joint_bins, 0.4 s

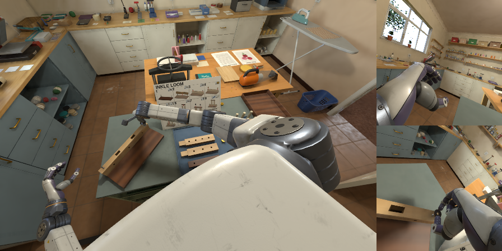R joints 42 19 -55 74 19 -60 43, 652 -97 961, 1 0 -100, 100 8 1, 8, tips 17 28 107, 18 59 109, 6 45 65, -10 42 57, -22 41 52. L joints -1 10 15 78 -56 35 116, 581 290 1006, 68 -67 -31, -70 -46 -55, 46, tips 15 -16 124, 20 -77 125, 4 -77 125, -13 -78 121, -28 -80 109. Torso joints 909. Base. Camera 107 -43 1609, 45 -34 -83, -61 -79 0

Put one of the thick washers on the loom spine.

124 129 128 128 121 139 132 14 128 126 129 128 128 128 128 128 129 128 129 128 129 128 129 128 128 128 128 128 128 128 123 128 128 128 128 128 128 128 128 128 128 128 128 128 128 128 128 128 128 128
